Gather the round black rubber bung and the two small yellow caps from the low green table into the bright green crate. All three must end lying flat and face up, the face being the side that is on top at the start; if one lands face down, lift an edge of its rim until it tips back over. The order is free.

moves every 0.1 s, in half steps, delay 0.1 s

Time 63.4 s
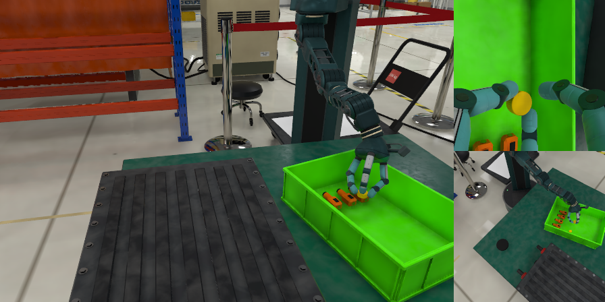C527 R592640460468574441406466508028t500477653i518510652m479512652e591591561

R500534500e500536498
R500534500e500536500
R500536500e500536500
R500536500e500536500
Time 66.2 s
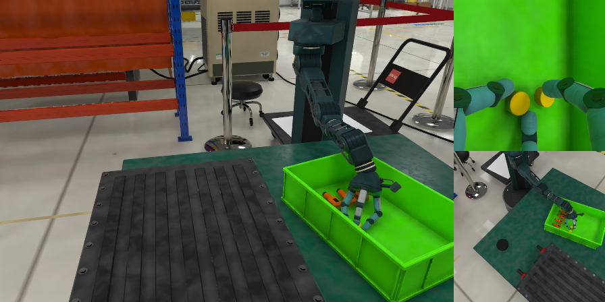C527 R592668460468574441406466508040t500470653i523513652m475515653e591623561

R500498500
hold
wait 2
R498490500e498488498
R500474500e498472498
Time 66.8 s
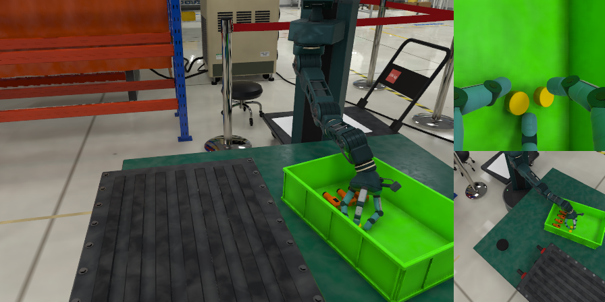C527 R592667460468574441406466508045t500468653i527515653m473515653e591622561

R500458500e500456498
R500450500e500452500
R500444500e500450498
R500446502e500452500
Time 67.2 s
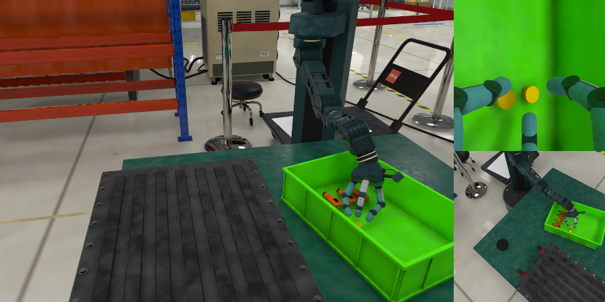C527 R592658460468574441406466508045t500468653i527515653m473515653e591615561

R500450502e500452500
R500460502e500454500
R500474500e500460500
Re500482498
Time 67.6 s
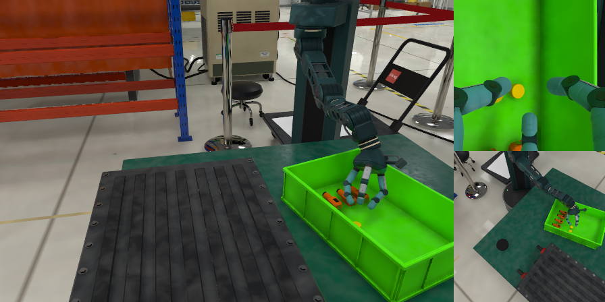C527 R592648460468574441406466509045t500468653i527515653m473515653e591605561

R500500500
hold
hold
hold
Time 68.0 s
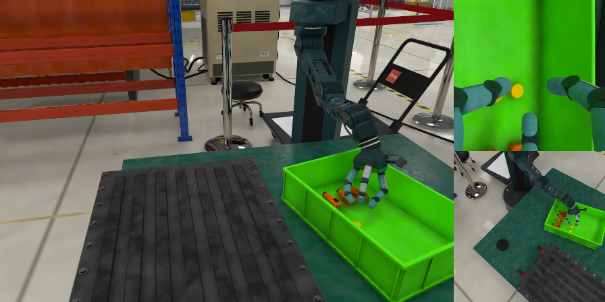C527 R592648460468574441406466508045t500468653i527515653m473515653e591603561

R482482508500504500500t500497500i503502500m497502500
R461468520500506500500t500492500i508505500m492505500
R438456532500510500500t500487500i512507500m488507500
R425450537500512500500t500484500i515508500m485508500
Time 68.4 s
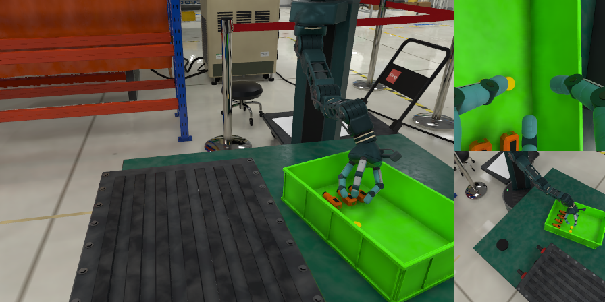C527 R587643463467574442406466511057t500463653i532518653m468518653e589606562

R415448541500514500500t500483500i515509500m485509500
R411452544500516500500t500483499i516509499m484509499
R409458544500516502500t500483499i516509499m484509499
R409462544500516502500t500483500i516509500m484509500
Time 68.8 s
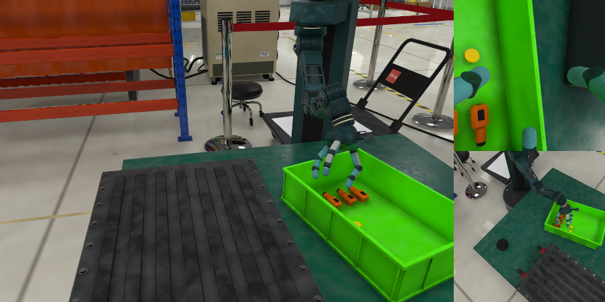C527 R569633471461574445408467521099t500441653i550529653m450529653e581613566

R406466545500518500500t500484500i516509500m484509500
R404472547502518500500t500486500i513508500m487508500
R402480548502516502500t500492500
R402488548500516502500t500495500
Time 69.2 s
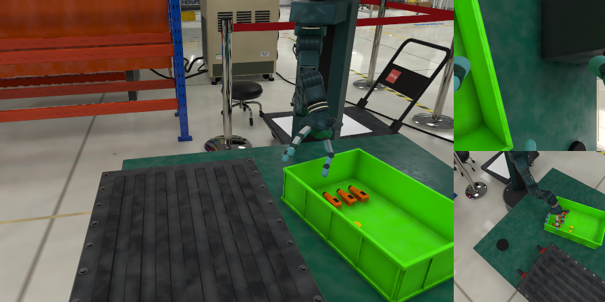C527 R549626481454574450411466532143t500421653i569540653m431540653e572615568

R402496548500518500500t500499500
R402502546500518500500
R402506546500518502500
R404510549500516502500
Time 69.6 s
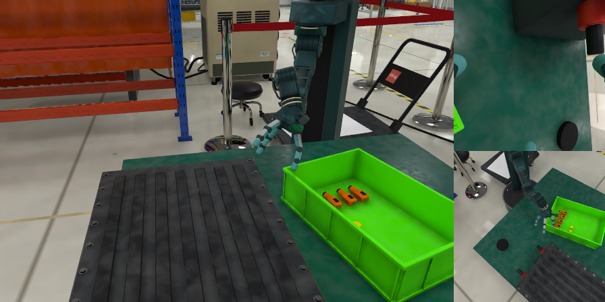C527 R527625491448573456416466542147t500418652i571541653m429541653e562618572

R404516549500516502500
R404520547500516502500
R404522547500516502500
R404524547500516500500
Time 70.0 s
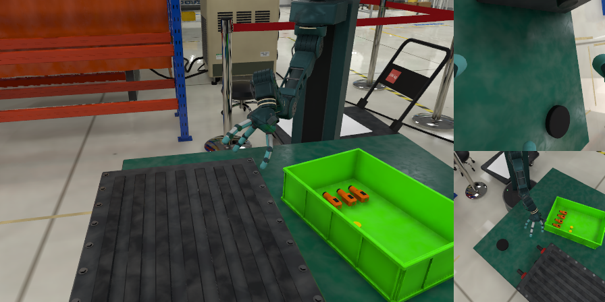C527 R507629502442572462422465552147t500418652i571541653m429541653e553621578

R406530545500516500500
R406532545500516502500
R408534546500516502500
R406534545500516502500
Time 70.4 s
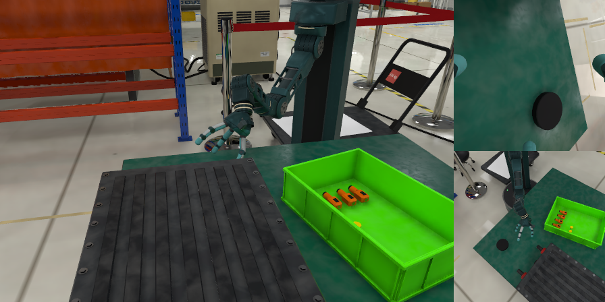C527 R486635512438572469429465561147t500418652i571541653m429541653e544622585

R408536546500516502500
R408536546500516502500
R408538546500516500500
R409538544500514500500
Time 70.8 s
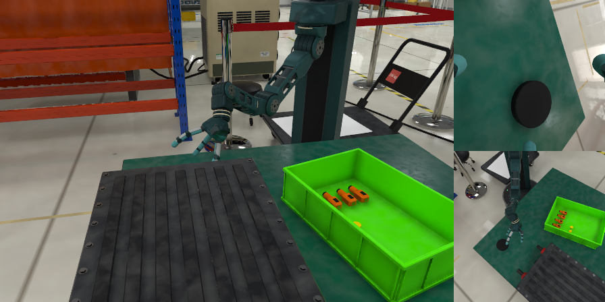C527 R466643521434572476437465569147t500418652i571541653m429541653e537621590

R411536542500514502500
R418532540500514502500
R436526531500512502500
R456518523500508502500
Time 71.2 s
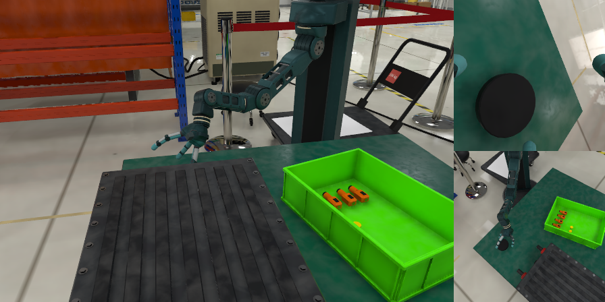C527 R448651530432571483444465575147t500419652i571541653m429541653e529615594

R479508512
hold
hold
R500500500
hold
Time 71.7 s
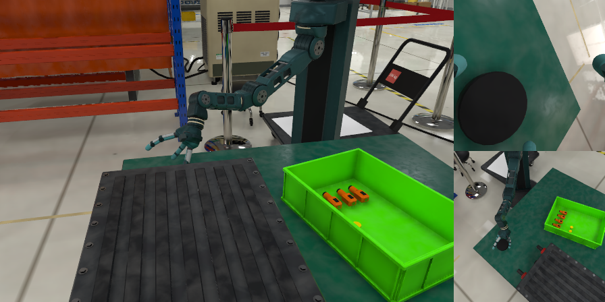C527 R444652533431571485446464576147t500419652i571541653m429541653e526612595

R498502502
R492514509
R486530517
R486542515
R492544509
